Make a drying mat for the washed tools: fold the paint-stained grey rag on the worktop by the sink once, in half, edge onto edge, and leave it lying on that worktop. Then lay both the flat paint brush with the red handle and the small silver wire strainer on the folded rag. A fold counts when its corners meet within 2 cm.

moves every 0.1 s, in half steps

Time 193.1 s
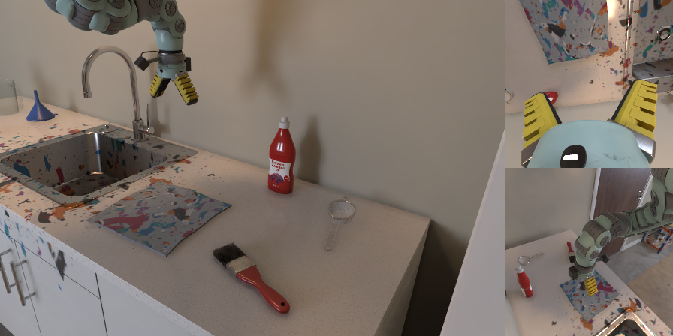C524 R453563498500600500418500557087e431509464

R500500500500500500488
R503502499500506500500
R505508498500514500466e510498494
R508516497500528500500e512502495
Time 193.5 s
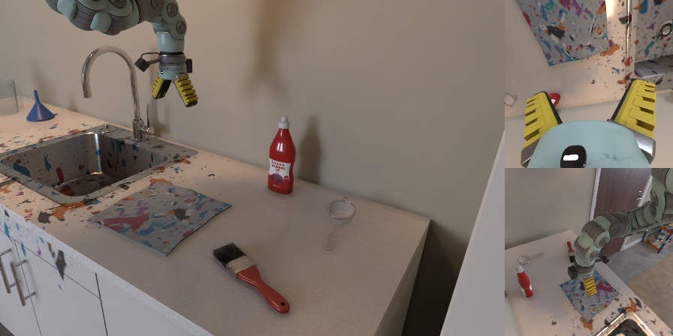C524 R453564498500600500422500563083e431509464

R513524496500544500463e504512502
R515530492500554500500
R515532492500560500500
R515534492500560500500
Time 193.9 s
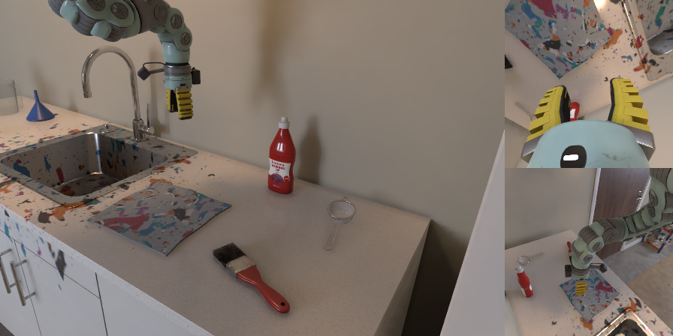C524 R457571496499600500454500589053e431513465

R518534491500560500500
R519532494501560498500
R520532492501562498500
R517532493501560498500
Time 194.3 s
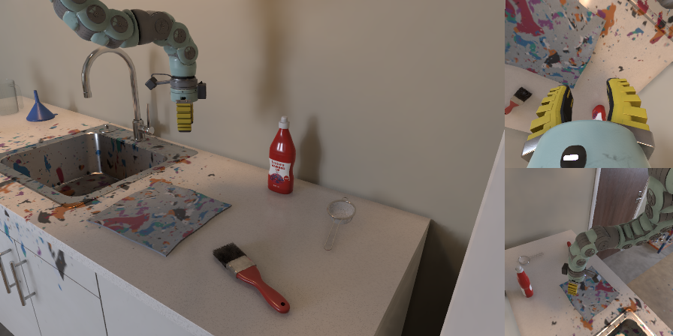C524 R461578495500600500499500600050e430518470

R518532491498560499500
R517532493500560500500
R517530493500558500500
R513524493500546500500
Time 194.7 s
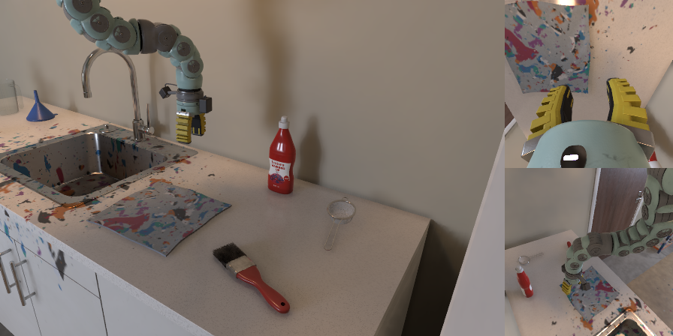C524 R465585493499600500541500591050e430521475

R511516497501530498500
R504510497499518497500
hold
R500498500500500500500
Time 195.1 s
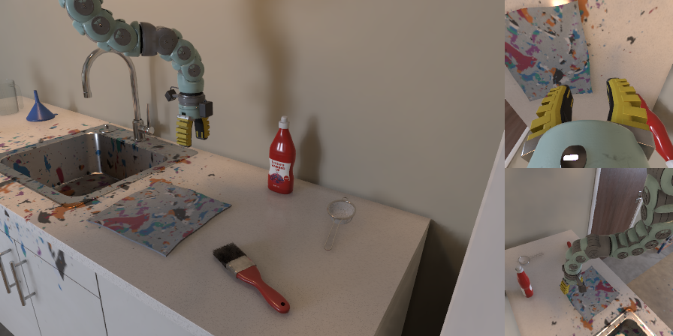C524 R466587493500600500551500586050e430522477

hold
R500500500
R499506502
R500516500e502516496
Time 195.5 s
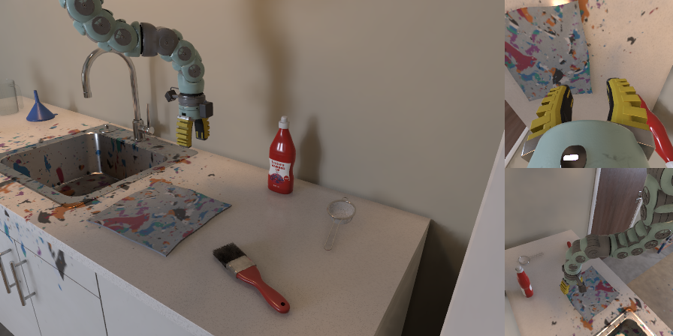C524 R466588493500600500551500586050e430523477

R500530500e502532496
R498544499e501542498
R500552500e502544501
R500548500e502542501
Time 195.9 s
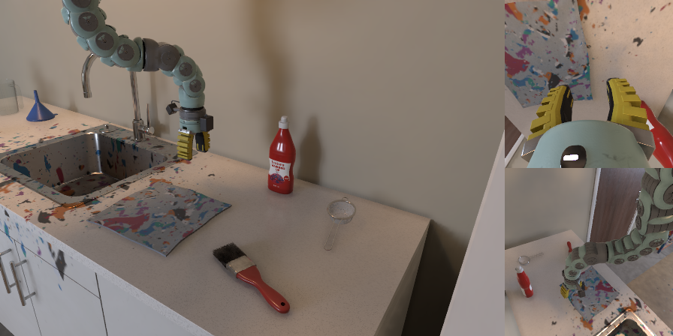C524 R466598492500600500551500586050e431531477

R500540500e500540500
R500540500e500540500
R498540499e498540499
R500538500e498540499
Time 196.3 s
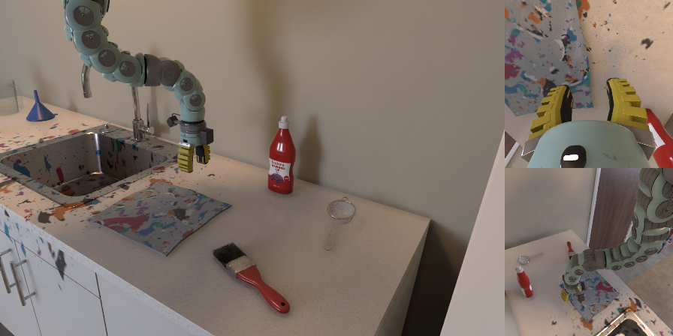C524 R466605493500600500551500586050e431539477

R500542500e500542500
R500542500e500542500
R500532500e498538499
R500518500e496528498
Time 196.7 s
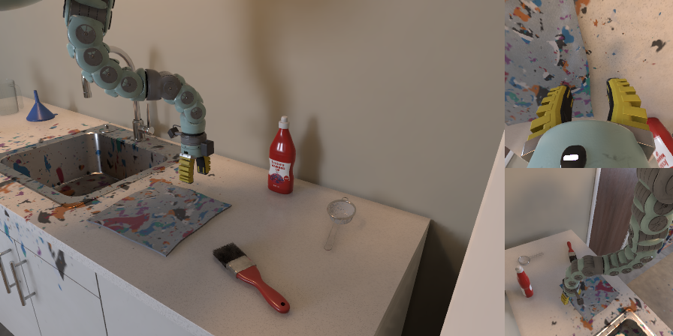C524 R466613493500600500551500586050e431548477

hold
hold
hold
hold
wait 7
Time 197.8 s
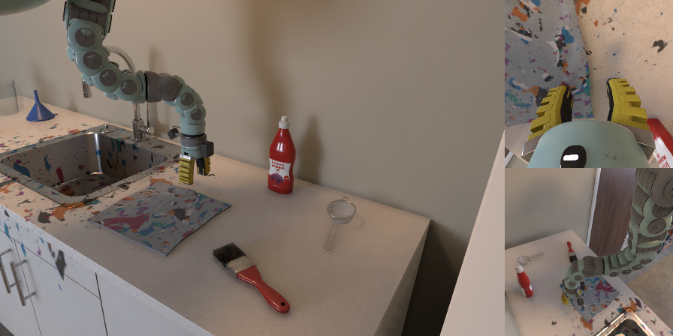C524 R466614493500600500551500586050e431550477

R497508496
R493516492
R486528488500502500500
R482536486
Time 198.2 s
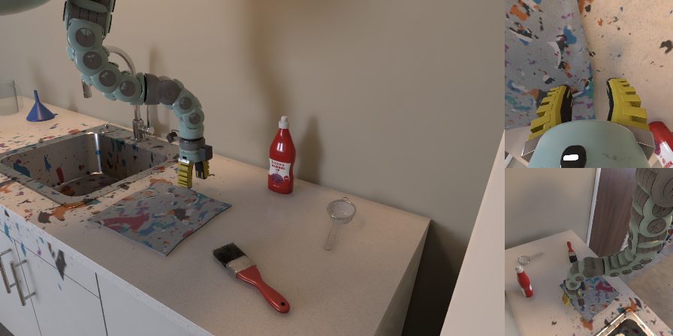C524 R464618491500600500551500586050e430551476

R486536488500502500500
R493528492
R497518496
R496510498
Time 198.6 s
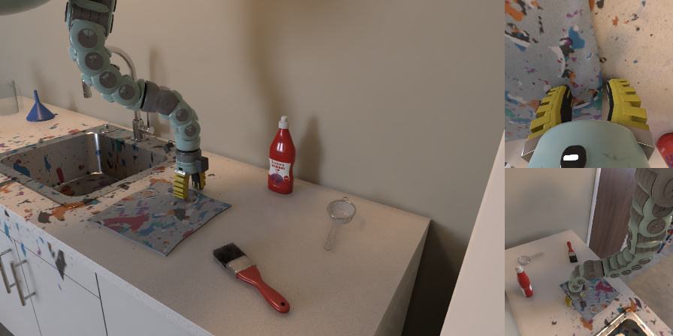C524 R462624489500600500552500585050e429552476

hold
hold
R502500501
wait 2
R500502500
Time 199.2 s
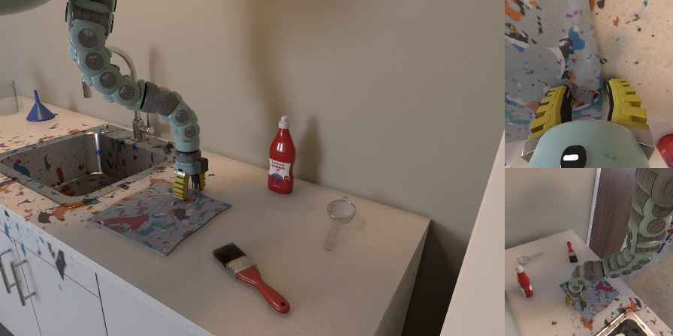C524 R462625489500600500552500585050e429553476

R500504500
R500506500
hold
R500506500
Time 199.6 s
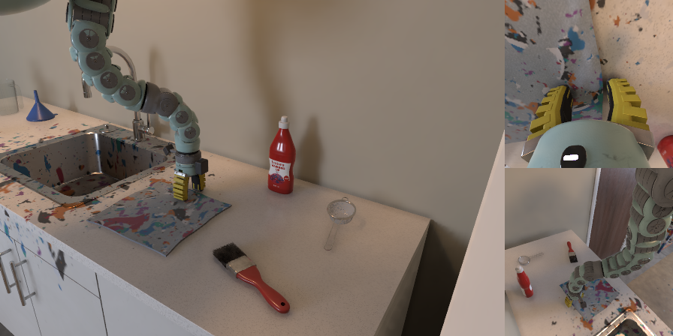C524 R462625489500600500552500585050e430553476

hold
R500504500
hold
hold
R500504500501500498486
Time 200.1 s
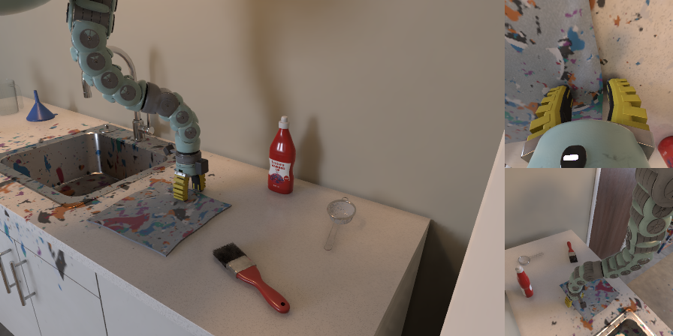C524 R462626489500600499552501585050e430553476

R497504496
R496504494502500501478
R496504491502500501500
R495504493503500499490
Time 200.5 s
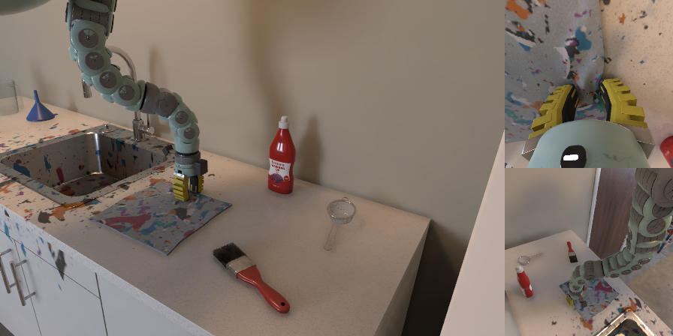C524 R462625488499600499552501585031e429553476

R493506492501500498490
R495506493501500498490
R493504492500500500490
R490504488502500501490
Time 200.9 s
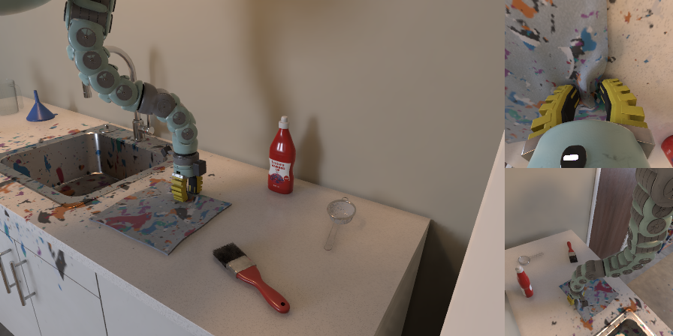C524 R461625487500600500552500586034e428553474

R490506488502500501490
R490506488500500500490
R493506492500500500490
R493506492500500500490
